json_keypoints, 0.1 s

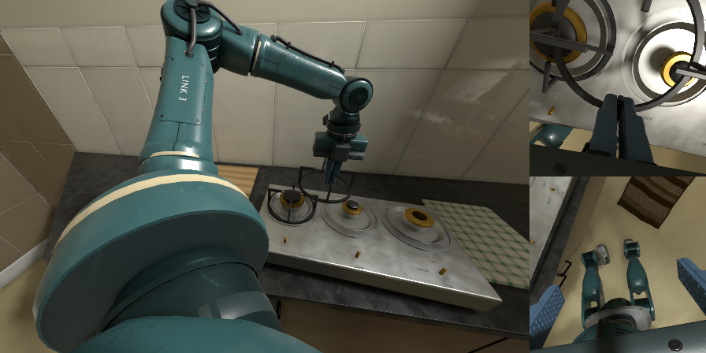R 403 -107 479, 0 0 -100, 0 -100 0, 110. L 417 326 222, 0 -1 -100, 77 -64 0, 4. Base. Head 60 34. Camera 74 77 494, 41 72 -56, 87 -50 0
{"right": {"points": [403.0, -107.3, 599.0, 403.1, -42.3, 479.0, 402.9, -172.3, 479.0]}, "left": {"points": [416.8, 326.4, 342.2, 426.0, 317.8, 222.2, 407.3, 333.5, 222.1]}, "base": [0.0, 0.0, 0.000], "head": [1.051, 0.599]}

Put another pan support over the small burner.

{"right": {"points": [402.6, -107.4, 599.2, 402.8, -42.4, 479.2, 402.6, -172.4, 479.2]}, "left": {"points": [437.8, 296.5, 340.5, 445.6, 288.9, 220.5, 430.6, 302.2, 220.4]}}
